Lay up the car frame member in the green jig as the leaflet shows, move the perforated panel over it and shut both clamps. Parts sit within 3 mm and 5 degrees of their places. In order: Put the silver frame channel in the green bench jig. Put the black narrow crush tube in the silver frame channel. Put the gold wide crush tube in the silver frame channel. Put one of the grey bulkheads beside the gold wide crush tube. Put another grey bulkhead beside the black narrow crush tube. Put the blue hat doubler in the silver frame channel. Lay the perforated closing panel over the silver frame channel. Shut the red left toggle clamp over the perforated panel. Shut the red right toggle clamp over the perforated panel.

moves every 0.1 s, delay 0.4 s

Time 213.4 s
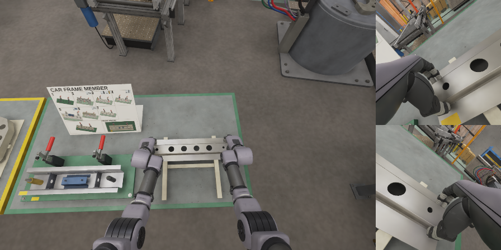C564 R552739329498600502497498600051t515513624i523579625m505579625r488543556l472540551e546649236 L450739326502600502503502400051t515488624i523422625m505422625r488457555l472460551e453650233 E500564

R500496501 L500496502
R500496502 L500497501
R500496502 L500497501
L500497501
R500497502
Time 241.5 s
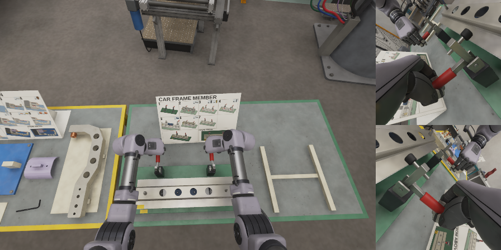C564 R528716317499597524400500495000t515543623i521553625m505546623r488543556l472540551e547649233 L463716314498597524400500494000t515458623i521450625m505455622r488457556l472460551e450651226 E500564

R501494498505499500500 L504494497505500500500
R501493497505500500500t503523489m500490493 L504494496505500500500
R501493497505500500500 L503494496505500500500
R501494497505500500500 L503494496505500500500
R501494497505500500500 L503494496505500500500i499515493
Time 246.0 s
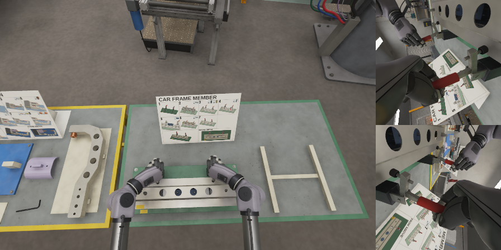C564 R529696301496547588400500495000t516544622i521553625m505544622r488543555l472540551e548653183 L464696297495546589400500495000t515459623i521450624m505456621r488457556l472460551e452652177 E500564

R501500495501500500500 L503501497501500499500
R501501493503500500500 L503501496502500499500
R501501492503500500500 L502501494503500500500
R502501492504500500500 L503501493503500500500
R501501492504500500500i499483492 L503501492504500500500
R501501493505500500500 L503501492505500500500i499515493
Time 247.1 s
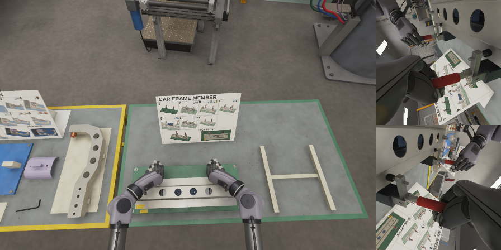C564 R529696297496538592400500495000t515544622i521551625m505544622r488543555l472540551e551651177 L465696294496538593400500495000t515458623i521450625m505456621r488457556l472460551e449651172 E500564

R500501492 L502502491501500500500
R501502491 L503502491
R501502490 L503503490
R501502489 L503503489
R501503488 L502503488
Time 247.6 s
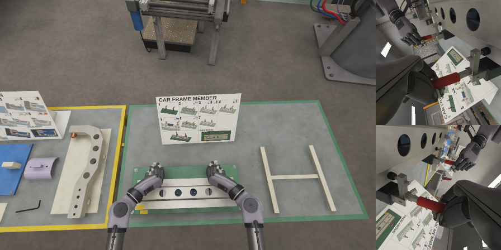C564 R529695295496531595400500496000t515545622i521553625m505544622r488543555l472540551e553651175 L464696293495531595400500495000t515458623i521450625m505456621r488457556l472460551e447650170 E500564

R501503486 L503504487
R501503485499499500500 L503504486
R501504485t503524488 L503504485
R501504484i499483493 L503505485
L503505484
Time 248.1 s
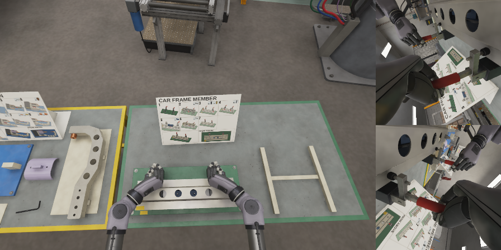C564 R529696295496530595400500496000t515544623i521553626m505544622r488543555l472540551e553651174 L464696292495531595400500495000t515458623i521450625m505456621r488457556l472460551e447650169 E500564

hold
hold
hold
R501501493499500500500 L501502494499500500500
hold
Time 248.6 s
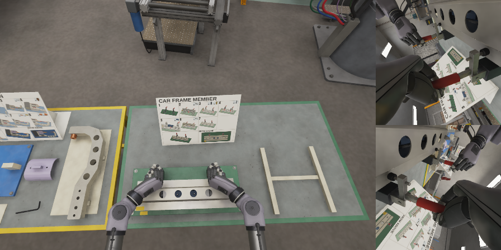C564 R529696294495530595400499495000t515544623i521554626m505544622r488543555l472540551e554651173 L464696291495530595400500495000t515458623i521449625m505456621r488457556l472460551e447650168 E500564

hold
hold
hold
R501500497 L501501497
hold
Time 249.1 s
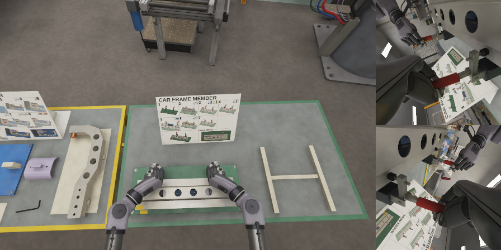C564 R529695295496530595400499496000t516545622i521554626m505544622r488543555l472540551e553651174 L464696292495531595400500495000t515457622i521449625m505456621r488457556l472460551e446650169 E500564

R501500496500500500500 Lt504477489
Rt503523488
R501500498t504522488m500493496 L501501498m500505497
Ri499483492m500494496 Lt504478488i499514494
Li499513494
Rt503521489 Lt503479488m500504497
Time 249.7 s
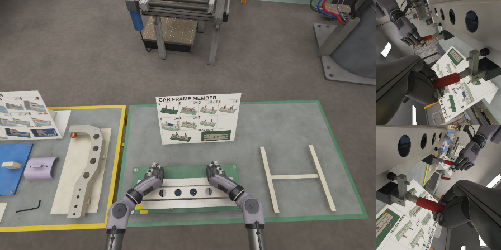C564 R529695295496530595400499496000t516545622i521554626m505544622r488543555l472540551e553651175 L464696292495531595400500495000t515457622i521449625m505456621r488457556l472460551e446650170 E500564

R500500498t502514492i499489496m500497498 Lt502486492i499509496m500502498
Rt501502497i500498499m500501500 Lt501498498i500500499m500499500
Rt501497499i500502501m500502501 L500500498t500503500i500496501m500497501
Rt501497500i500503501m500503501 Lt500503500i500495501m500497501
Rt500497500m500503501 Lt500503500m500497501
Ri500501500m500503501 Lt499503500i500498500m500496501
Rt499495501i500504500m500505501 Lt499509501i501493500m500488503r500502505l500501504
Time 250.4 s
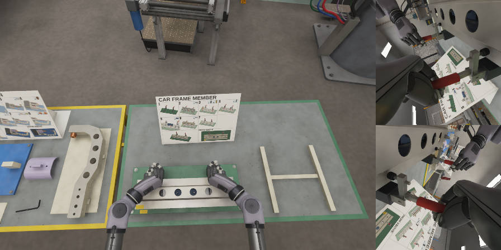C564 R529695295495530595400499496000t517544621i521554626m505544622r488543555l472540551e553651175 L464696292495531595400500495000t516459621i521448625m505455621r488457556l472460551e447650170 E500564

Rt499490502i501508499m500512502r500499503l500499503 Lt499512502i501491500m500485503r500501505l501503505
Rt498486503i501512500m500517503r500497506l500499504 Lt500514502i501489500m500484503r500501505l501502506
Rt499484502i501510499m500517502r500498508l500499505 Lt500513501i501489500m500486501r500501505l500501505
Rt499485501i501509499m500515501r500498506l500499505 Lt500512501i501489500m500488501r500501505
Rt499487500i501508499m500513500r500500504l500499504 Lt500512501i501489500m500488500r500501504l500500502
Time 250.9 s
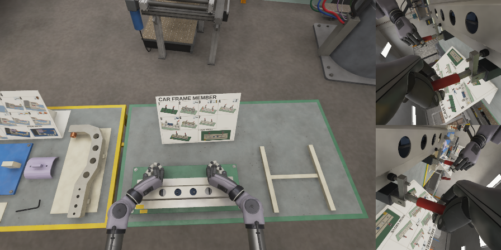C564 R529695295496530595400499496000t517540621i521559627m505549623r488543556l472540551e553651175 L464696292495531595400500495007t515466622i521441625m505446624r488458558l472461553e447650170 E500564

Rt499489501i501509500m500511501r500500503l500499503 Lt500508501i501492500l500500501
Rm500507500 Lt500503500
Rt500498501i500503500 Lt500499500
Rt500502500 Lt500498500
Rt500502500
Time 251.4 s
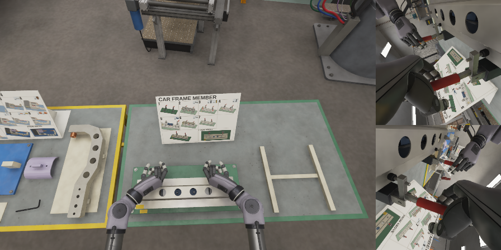C564 R529695295496530595400499496041t515518623i523574625m505573625r489540565l473538558e553651175 L464696292495531595400500495046t515485624i523424626m505424626r489460565l473462559e447650170 E500564

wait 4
R500501500499500499500
hold
hold
R500500500500499500500
hold
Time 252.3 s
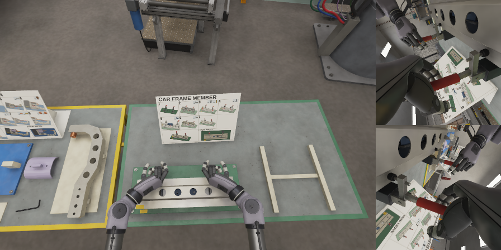C564 R529695295496531595400500496048t515515624i523579625m505578625r489540566l473538559e553651175 L464696292495531595400500495049t515485624i523421625m505421625r489460566l473462559e447650170 E500564

hold
R500501494t500496500i500504500m500504500 L501501494t500504500i500496500m500496500
R500503484t500493500i501507500m500508500 L503502484t500507500i501493500m500493500
R501501478t500490500i501510500m500510500 L503500478t500510500i501490500m500490500
R501497480t500489500i501511500m500511500 L502497479t500511500i501490500m500489500
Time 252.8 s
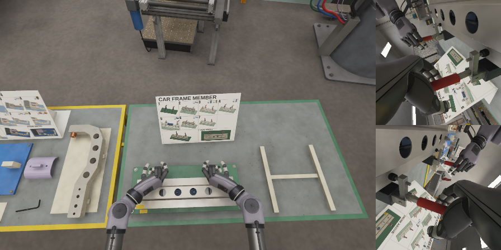C564 R529695295495531595400500495048t515515624i523579625m505578625r489540566l473538559e553651175 L464696292495531595400500495049t515485624i523421625m505421625r489460566l473462559e447650170 E500564

R500492484t500488500i501511500m500511500 L501493483t500512500i501489500m500489500
R500490483t500488500i501511500m500511500 L501491484t500512500i501490500m500489500
R502488480t500489499i501509500m500511500 L500487481t500511500i501489500m500489500
R504484479t501490499i501509499m500511500 L498483479t500510499m500489500
R506480480m500507500 L495480479i500495499
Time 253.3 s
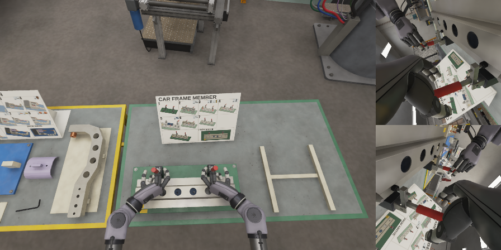C564 R528695289496531595400500496076t515502625i525593626m505592625r489540566l473538559e551649170 L463696286496531595400500496075t515498624i525408626m505408626r489460566l473462559e444647166 E500564

R508477481t500496499 L492477481i500497499
R511475482 L490476482
R512474485 L489475484
R513474488 L488475487
R513476491 L487477490
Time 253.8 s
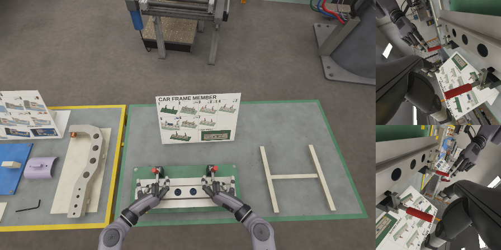C564 R532685276495531595400500495096t515488623i526605624m505606625r489540566l473538559e556642156 L463685273495531595400500495096t515512623i526396625m505394626r489460566l473462559e446640151 E500564

R513479494 L488479493
R511483495 L490482494
R508488498 L493488497
R506492499 L494493499
R504496500 L497496501
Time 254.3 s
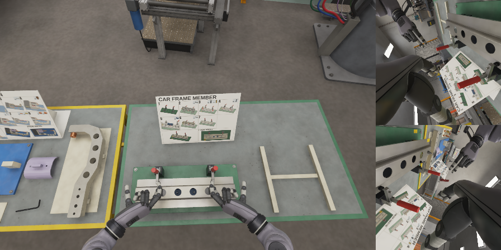C564 R539673270495531595400500494096t515487623i526605624m505606625r489540566l473538559e568635148 L457673266495532595400500495096t515512623i526394624m505393626r489460566l473462559e434632142 E500564

hold
L500500500
hold
hold
hold
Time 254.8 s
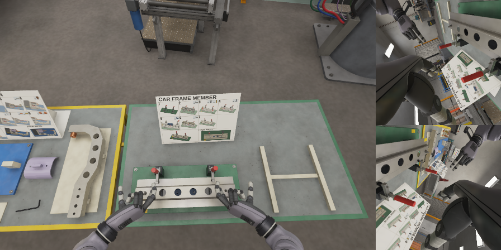C564 R542669269495531595400500495096t515487623i526605624m505606625r489540566l473538559e575633147 L455669265495531595400500495096t515512623i526394624m505393626r489460566l473462559e428629141 E500564

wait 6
R500496500e498496500 L500496500e498495500
R500488500e498488500 L500488500e498488500
R499480500e498481499 L500480500e499480500
R500475500e499477499 L500474500e500477499
R500473500e499477499 L500473500e500476499
R500474500e500477499 L500474500e500477499
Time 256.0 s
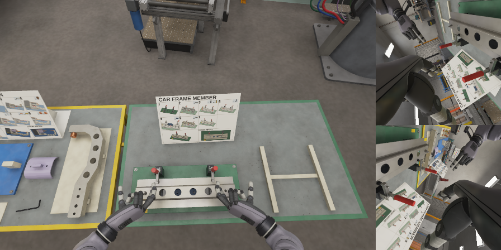C564 R542667269495531595400500495096t515487623i526605624m505606625r489540566l473538559e575631147 L455668265495531595400500495096t515512623i526394624m505393626r489460566l473462559e428628141 E500564

R500477500e499478500 L500478500e500478500
R500481500e500478500 L500481500e500479501
R500488500e500481501 L500487500e499482502
hold
R500499500
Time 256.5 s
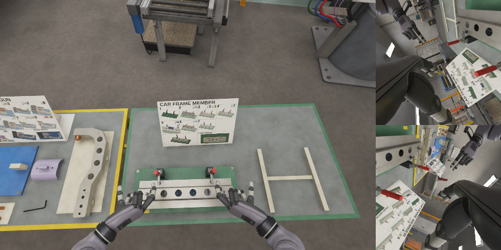C564 R541663272496531595400500496096t515487623i526605624m505606625r489540566l473538559e572628149 L453663269496531595400500496096t515512623i526394624m505393626r489460566l473462559e426624145 E500564

hold
hold
hold
hold
hold
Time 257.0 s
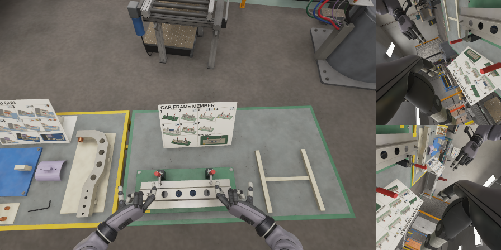C564 R542668271496531595400500496096t515487623i526605624m505606625r489540566l473538559e573632148 L455669268496531595400500496096t515512623i526394624m505393626r489460566l473462559e427628144 E500564

hold
hold
hold
hold
hold
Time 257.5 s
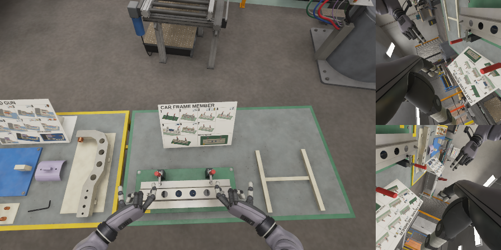C564 R542668271496531595400500496096t515487623i526605624m505606625r489540566l473538559e573632148 L455668268496531595400500496096t515512623i526394624m505393626r489460566l473462559e427628144 E500564

hold
hold
hold
hold
hold
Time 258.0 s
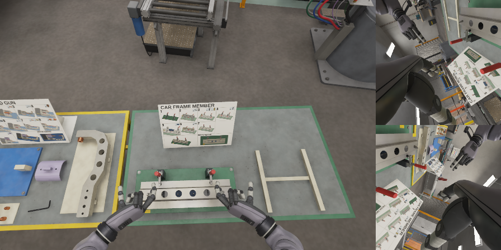C564 R542668271496531595400500496096t515487623i526605624m505606625r489540566l473538559e573632148 L455668268496531595400500496096t515512623i526394624m505393626r489460566l473462559e427628144 E500564

done
